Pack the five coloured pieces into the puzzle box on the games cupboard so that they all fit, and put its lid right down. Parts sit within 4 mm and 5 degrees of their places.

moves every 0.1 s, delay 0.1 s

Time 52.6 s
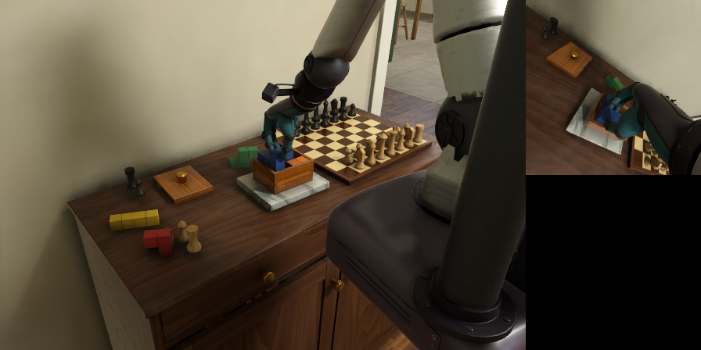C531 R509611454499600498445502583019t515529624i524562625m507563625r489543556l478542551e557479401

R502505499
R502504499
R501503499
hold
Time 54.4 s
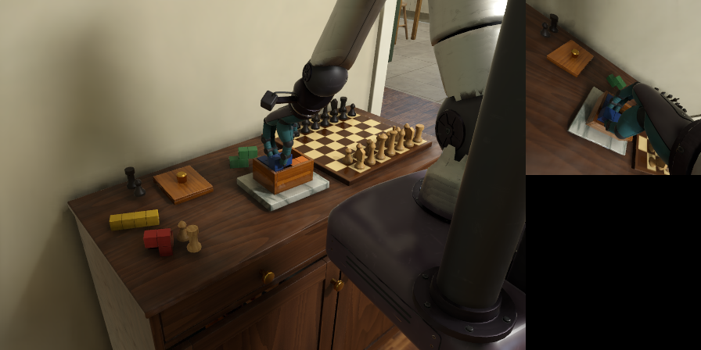C531 R508614453498600497446501584019t515529624i524562625m507563625r490543556l478542551e556481404

R501503499
R501503499
R501503499
R501502499
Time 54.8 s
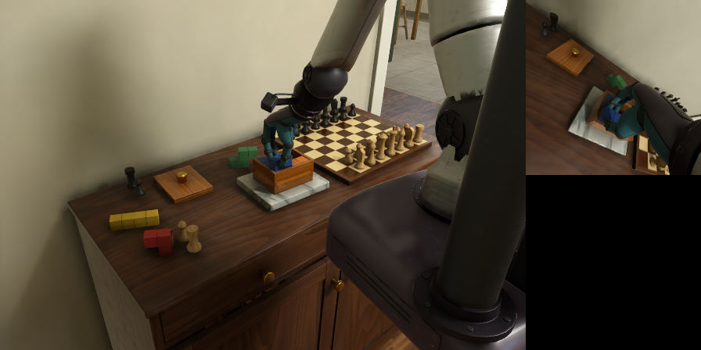C531 R508615453498600497446501584019t515529624i524562625m507563625r489543556l478542551e556482405

R501502499
R501502499
R501502499
R501502499
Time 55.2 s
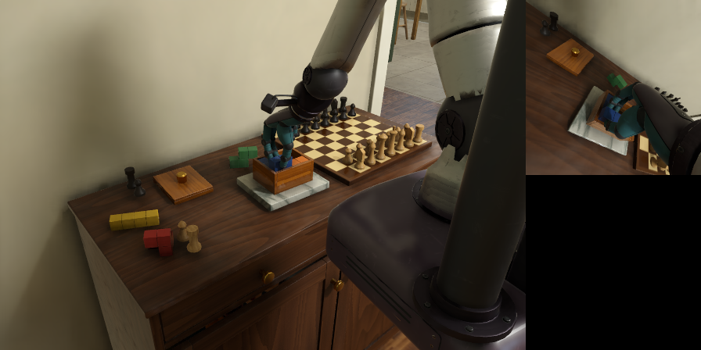C531 R508615453498600497446501584019t515529624i524562625m507563625r490543556l478542551e556482406

R501502499
R501503499
hold
R501503498
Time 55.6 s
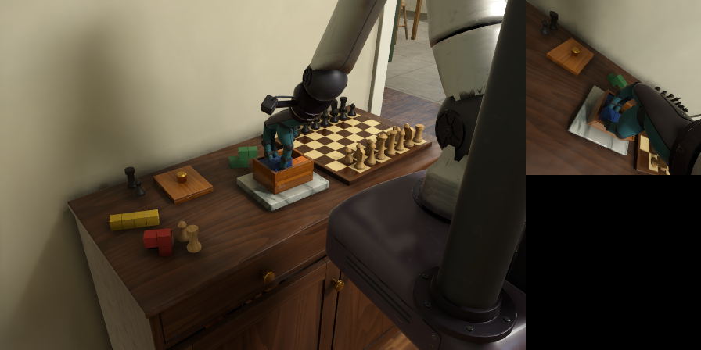C531 R508616453498600498446501584019t515529624i524562625m507563625r490543556l478542551e556483406

hold
R501502498
hold
hold
R500501499
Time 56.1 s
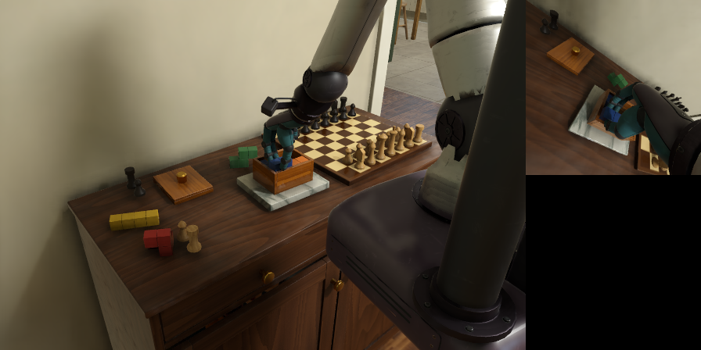C531 R508617453498600498446501584019t515529624i524562625m507563625r489543556l478542551e555483407

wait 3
Rt502507498i499496498m500498499
Rt500501500i500499500m500499500
R501500500t500498500i500502500m500502500
Rt500498500i500502500m500503500
Ri500502500
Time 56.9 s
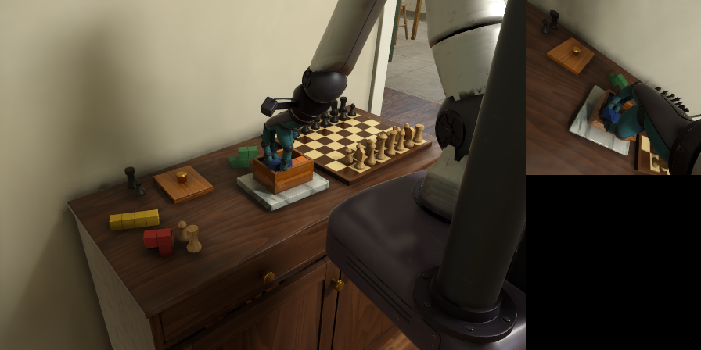C531 R508617453498600497446501584022t514527624i524564625m507565625r489543556l478542551e555483407

Ri500502500r500500501
Rt500498500i500504500m500503500r501497503l500500503
Rr500498506l501498505
Rr500499504l501498506
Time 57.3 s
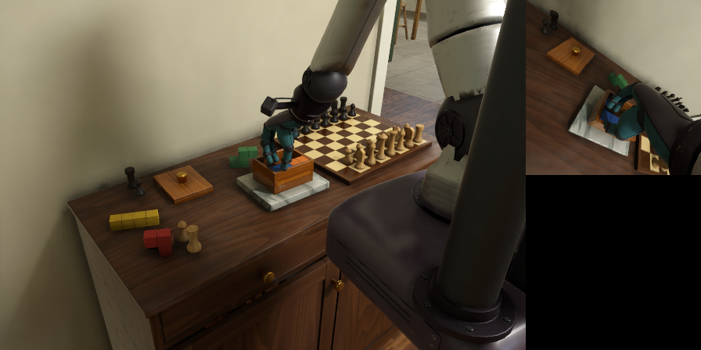C531 R508617453498600497446501584027t515525624i524567625m507568625r490541558l478542553e555483407

Rr500500506l500499503
Rr500501504l500500502
Rl500500502
Rr500500502
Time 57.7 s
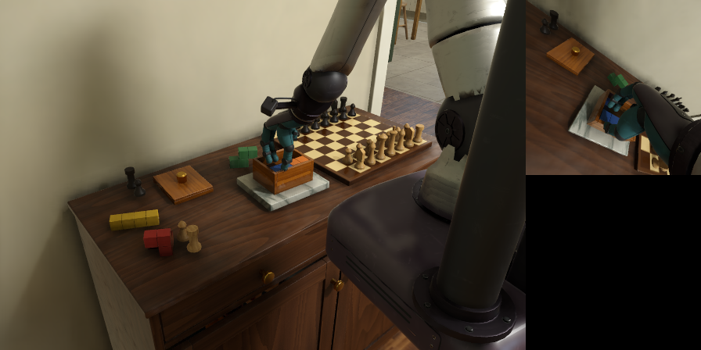C531 R508617454498600497446501584029t514524624i524569625m507569625r490541564l478540557e555483407

hold
Rl500499501
hold
R501499499
R501497498l501500500
R500493500i500501500
R498489503500501500500
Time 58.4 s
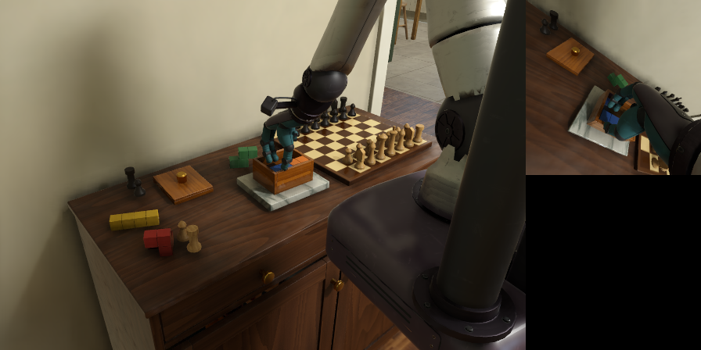C531 R508616453498600497446501584029t514524624i524569625m507569625r490540566l478539559e556483406

R495487511500503500500t501499500i500501500m499501500
R490489520500507500500
R486494529500510500500t500498500i500502500m500502500
R483498533500511500500t500499500
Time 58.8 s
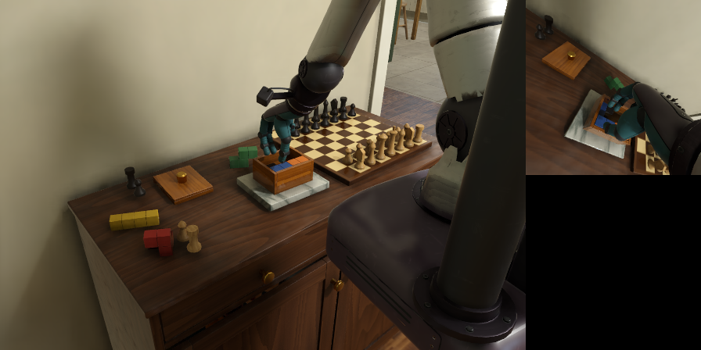C531 R506612457498600497448501586031t515524624i524570625m506570625r490540566l479539559e553481403

R482500534501511499500t500498500i500502500m500502500
R482500534501511499500t500499500
R482500533501512499500t500498500i500501500m500502500
R483500533501512499500i500501500
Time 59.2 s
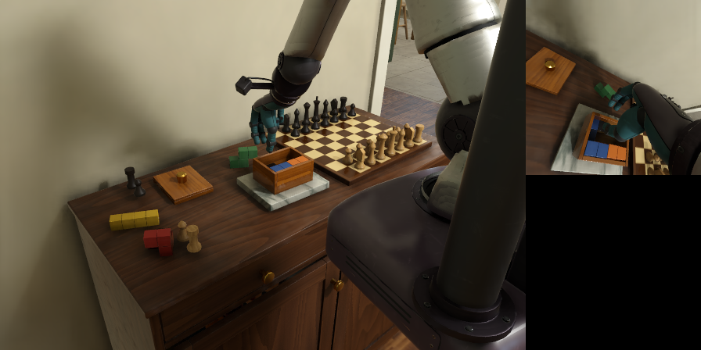C531 R500612468499600498460502592035t515522624i524572625m506572625r490540566l479539559e540484401

R483500533501512499500t500498500i500502500m500502500
R483499534502511499500m500501500
R483503532502511500500
R485510529501512500500
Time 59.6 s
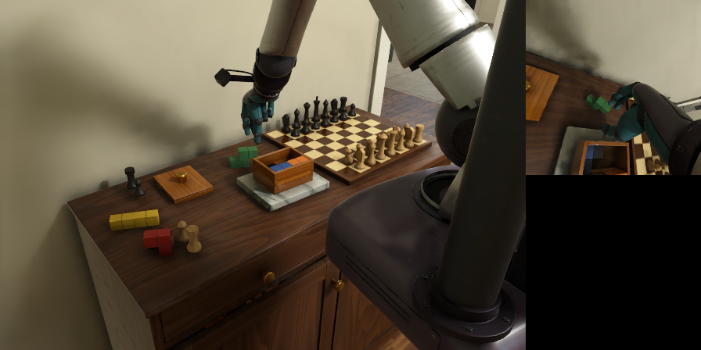C531 R494612480500600498473502596038t515520624i524574625m506574625r490540566l479539559e522491397

R489518521501510500500
R494522511
R499521504
R502516500
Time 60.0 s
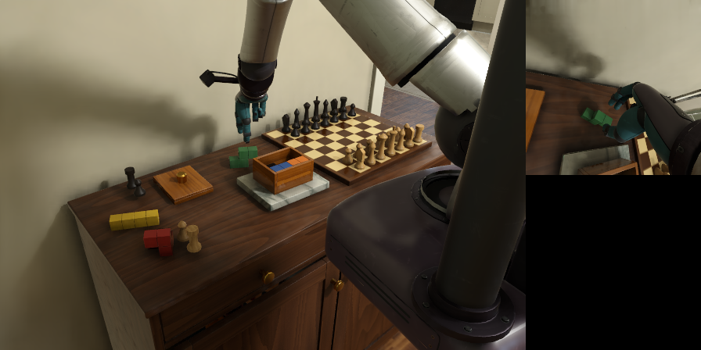C531 R488616488500600499484501599039t515520624i524574625m506574625r490540566l479539559e510502396

R503510500
hold
hold
hold
